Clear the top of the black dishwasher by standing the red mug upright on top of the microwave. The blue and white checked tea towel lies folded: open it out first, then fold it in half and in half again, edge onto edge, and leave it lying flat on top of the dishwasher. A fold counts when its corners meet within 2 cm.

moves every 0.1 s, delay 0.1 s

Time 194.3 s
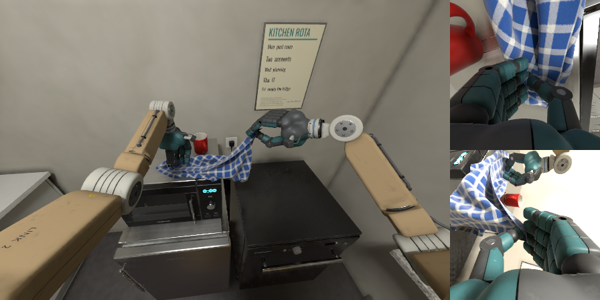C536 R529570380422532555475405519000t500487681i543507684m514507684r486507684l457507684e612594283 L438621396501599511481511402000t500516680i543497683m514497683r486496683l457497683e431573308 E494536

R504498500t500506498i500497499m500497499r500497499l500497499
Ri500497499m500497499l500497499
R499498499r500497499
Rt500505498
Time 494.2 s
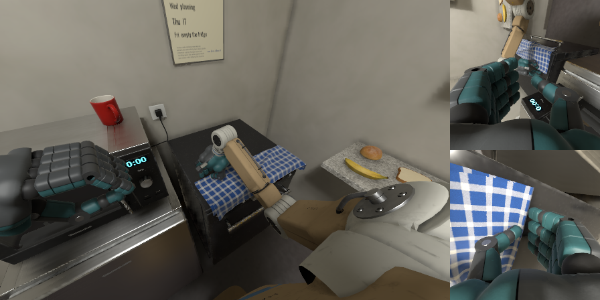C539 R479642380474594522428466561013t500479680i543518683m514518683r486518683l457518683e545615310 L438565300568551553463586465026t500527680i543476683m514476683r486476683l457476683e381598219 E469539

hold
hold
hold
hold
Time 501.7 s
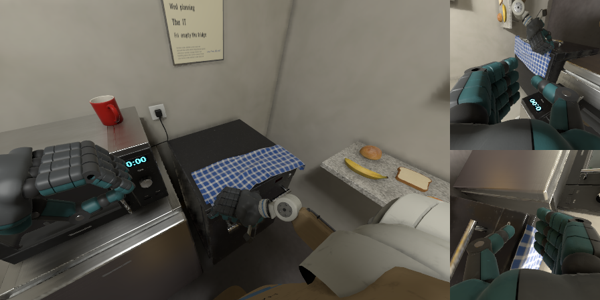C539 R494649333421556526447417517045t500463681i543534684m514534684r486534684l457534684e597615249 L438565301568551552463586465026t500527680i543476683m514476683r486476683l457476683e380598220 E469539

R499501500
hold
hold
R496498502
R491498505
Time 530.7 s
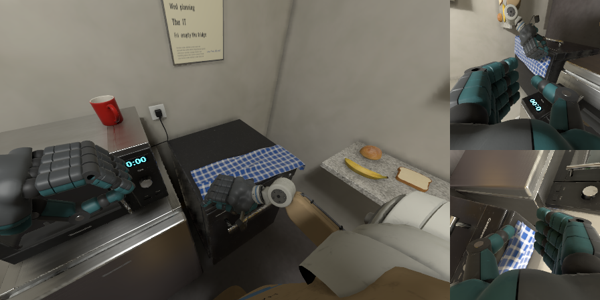C539 R488635337422556526446417517045t500463680i543534683m514534683r486534683l457534683e595617261 L438566301568551552463586465026t500527680i543476683m514476683r486476683l457476683e380598219 E469539

R501494499e499496502 L501494498e502496502
R501487499e498489502 L501487498e502489502
R500479499e498483503 L500479498e501481502
R500474499e499480505 L500474498e499476504
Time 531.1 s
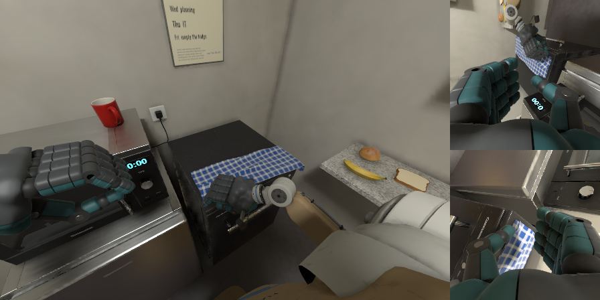C539 R488635337421556526446417517045t500463680i543534683m514534683r486534683l457534683e595618261 L438565301568551552463586465026t500527680i543476683m514476683r486476683l457476683e380599219 E469539

R500474499e499479505 L500474499e500476504
R500476499e499480503 L500476499e501479503
R500478499e498481502 L500478499e502481502
R501480499e497482501 L500480499e503482501
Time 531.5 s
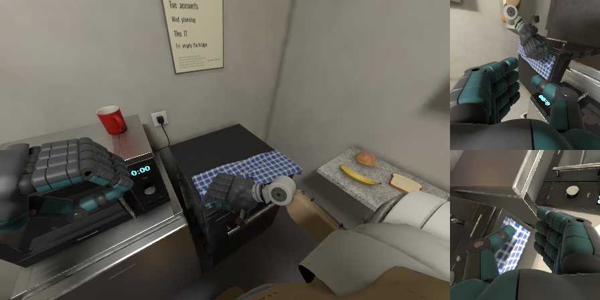C539 R488633338421556526446417517045t500463680i543534683m514534683r486534683l457534683e596618263 L438564301568551552463586465026t500527680i543476683m514476683r486476683l457476683e379598220 E469539

R501479499e498481501 L500479499e503481502
R500479499e497481501 L500479498e502481502
R500480499e496482501 L501480498e503482501
R500485499e494483498 L500485498e506486500
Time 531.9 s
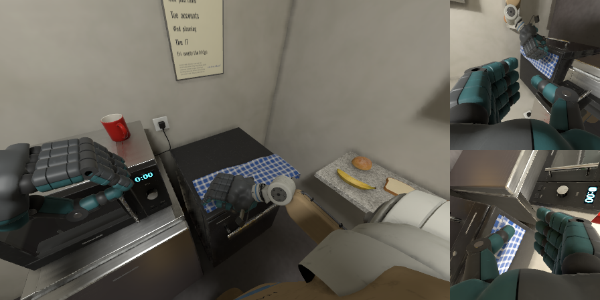C539 R488634338422556526446417517045t500463680i543534683m514534683r486534683l457534683e595618262 L437564301568551552463586465026t500527680i543476683m514476683r486476683l457476683e380598221 E469539

R500492499e495490498 L500492499e505493500
R500497499 L500497499
hold
hold
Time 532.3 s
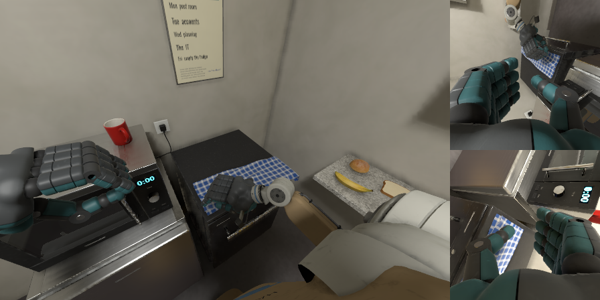C539 R488636338422556526446417518045t500463680i543534683m514534683r486534683l457534683e594617261 L437566301568551552463586465026t500527680i543476683m514476683r486476683l457476683e381599220 E469539

hold
R497500504497504495500t500497500i500502500m500502500r500502500l500502500
R494503510494509489500t500492500i500508500m500508500r500508500l500508500
R491504514492511487500t500486500i500513500m500513500r500513500l500513500
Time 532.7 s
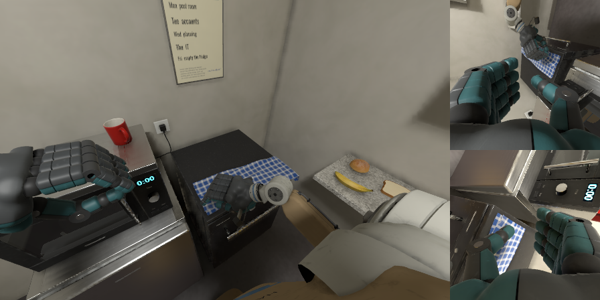C539 R487636340425561527443421522047t500462680i543535683m514535683r486535683l457535683e592619262 L437565301568551552463586465026t500527680i543476683m514476683r486476683l457476683e380598220 E469539

R490506514492511486500t500486500i500513500m500513500r500513500l500513500
R491508513492511486500
R491508513492512486500t500494500
R491508513492512486500
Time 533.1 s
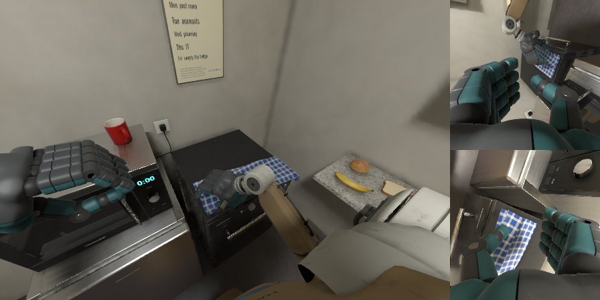C539 R484640346444577530434437541073t500450680i543548683m514548683r486548683l457548683e570627268 L437566301568551552463586465026t500527680i543476683m514476683r486476683l457476683e381598220 E469539

R491509513492511486500
R491510513492511486500
R490510514492511486500
R490510514491511487500
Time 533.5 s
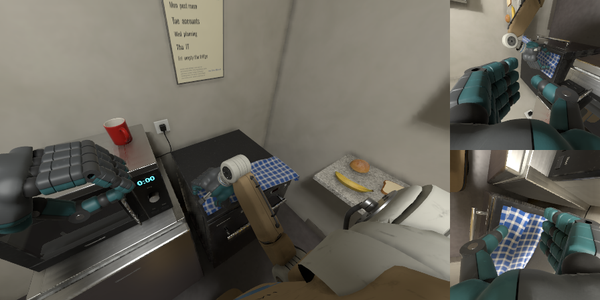C539 R480645352465590527432456559075t500448680i543549683m514549683r486549683l457549683e547629274 L438566301568551553463586465026t500527680i543476683m514476683r486476683l457476683e381598220 E469539

R490512515490511488500
R490513516490511489500
R490514516490511490500
R492515513490511492500
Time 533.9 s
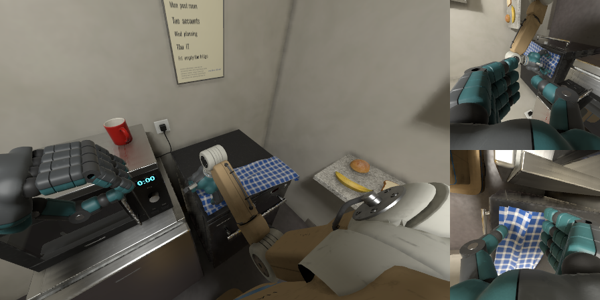C539 R476651358485598516437478575075t500448680i543549683m514549683r486549683l457549683e532624286 L438566301568551553463586465026t500527680i543476683m514476683r486476683l457476683e381598220 E469539

R495515510491510493500
R498515507493506495500
R499515504495503496500
R500514501496502498500
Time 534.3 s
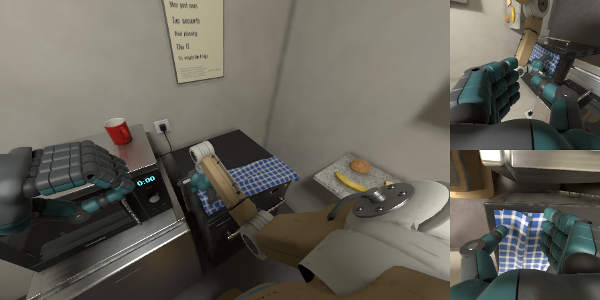C539 R474659362497600504445495584075t500448680i543549683m514549683r486549683l457549683e526619297 L438566301568551553463586465026t500527680i543476683m514476683r486476683l457476683e381598219 E469539

R500512501497501499500
R501507500
R501501500500500500500
hold
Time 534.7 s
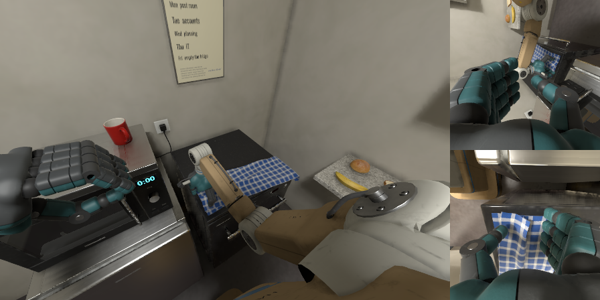C539 R473664362500600500447500585075t500448680i543549683m514549683r486549683l457549683e525617300 L438566301568551553463586465026t500527680i543476683m514476683r486476683l457476683e381598219 E469539

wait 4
R502499500
hold
hold
hold
R500502501
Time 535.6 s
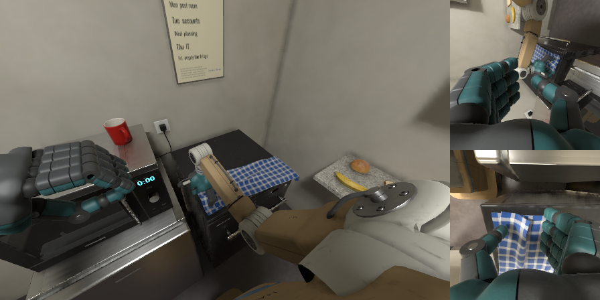C539 R473664363500600500447499585075t500448680i543549683m514549683r486549683l457549683e525617300 L438566301568551553463586465026t500527680i543476683m514476683r486476683l457476683e381598219 E469539

R499505502
R499506502
R499505502
R500503501
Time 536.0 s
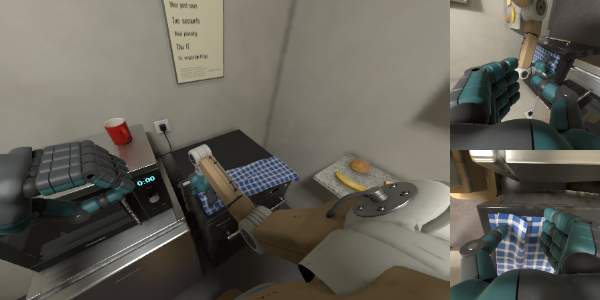C539 R473666364500600500447500585075t500448680i543549683m514549683r486549683l457549683e525617300 L438566301568551553463586465026t500527680i543476683m514476683r486476683l457476683e381598219 E469539

R501503499
R502503499
R501502499
hold
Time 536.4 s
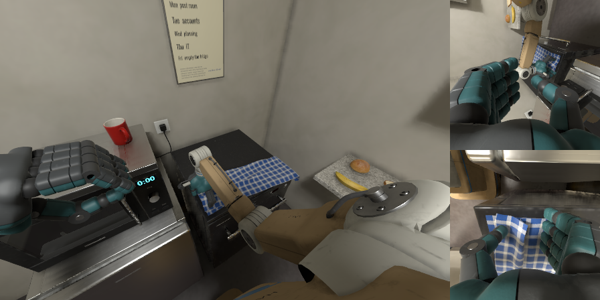C539 R472668364500600500447500584075t500448680i543549683m514549683r486549683l457549683e525617300 L438565301568551553463586465026t500527680i543476683m514476683r486476683l457476683e381598219 E469539

hold
R501502499
R502504499t500497500i500503500m500503500r500503500l500503500
R502504498t500496500
R503504497m500503500r500503500l500503500
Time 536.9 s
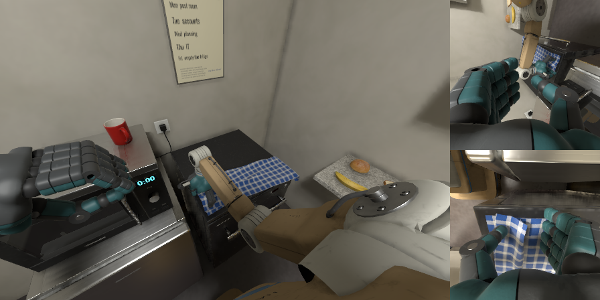C539 R472668364500600500446500584077t500447680i543550683m514550683r486550683l457550683e524617301 L438566301568551553463586465026t500527680i543476683m514476683r486476683l457476683e381598220 E469539

R504504496t500493500i500504500m500505500r500504500l500505500
R504504495t500494500i500502500r500502500l500504500
R504504495t500489500i500505500m500508500r500505500l500508500
R504504495t500489500m500508500
